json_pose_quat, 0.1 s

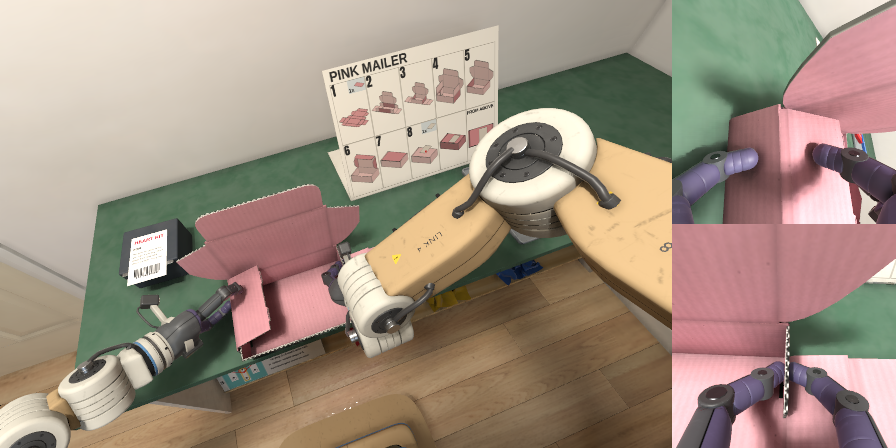R 457 -107 44, 75 2 -66, 1 -100 -1, 0, tips 0 -5 145, 0 8 146. L 456 104 64, 54 -69 -48, -1 -57 82, 42, tips 0 31 131, 0 -28 130. Base. Camera 179 -48 610, 55 -12 -83, -31 -95 -7
{"right": {"position": [0.457, -0.107, 0.044], "rotation": [0.007, -0.912, -0.004, -0.410], "gripper": 0.000, "thumb": [0.000, -0.005, 0.145], "index": [0.000, 0.008, 0.146]}, "left": {"position": [0.456, 0.104, 0.064], "rotation": [0.446, 0.850, 0.128, 0.251], "gripper": 0.042, "thumb": [0.000, 0.031, 0.131], "index": [0.000, -0.028, 0.130]}, "base": [0.000, 0.000, 0.000]}

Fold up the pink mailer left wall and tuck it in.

{"right": {"position": [0.457, -0.108, 0.041], "rotation": [0.005, -0.914, -0.005, -0.407], "thumb": [0.000, 0.020, 0.130], "index": [0.000, -0.031, 0.118]}, "left": {"position": [0.456, 0.104, 0.063], "rotation": [0.445, 0.850, 0.128, 0.250], "gripper": 0.039, "thumb": [0.000, 0.035, 0.139], "index": [0.000, -0.021, 0.128]}}
